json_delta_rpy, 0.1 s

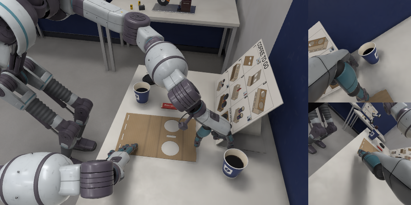R 613 -484 787, 15 0 -99, -1 100 0, 36, tips 72 128 92, 37 178 119, 6 190 126. L 918 -311 843, 7 0 -100, -100 -5 -7, 68, tips 21 2 154, 21 -117 155, 8 -55 93. Camera 792 -825 1521, -14 71 -69, 98 20 0

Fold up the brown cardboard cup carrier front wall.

{"right": {"grip": 0.17}, "left": {"position": {"x": -12.0, "y": -1.1, "z": 0.9}, "rotation": {"roll": 0.0, "pitch": 2.0, "yaw": 0.2}, "grip": 0.46, "thumb": {"thumb_x": 0.1, "thumb_y": -2.9, "thumb_z": 0.2}, "index": {"index_x": 0.0, "index_y": 3.4, "index_z": 0.2}}}
